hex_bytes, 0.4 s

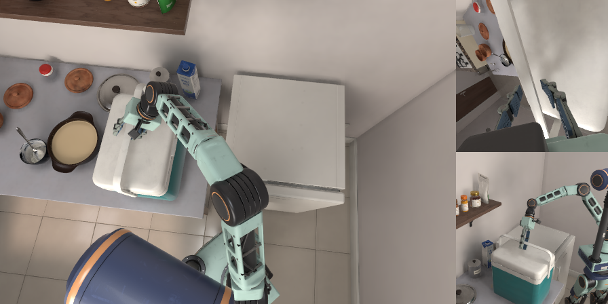R -347 843 306, -61 78 -10, 79 61 -10, 51. Camera 1157, 0 96 27, 100 0 0

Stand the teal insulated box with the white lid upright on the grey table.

800800800800800800914
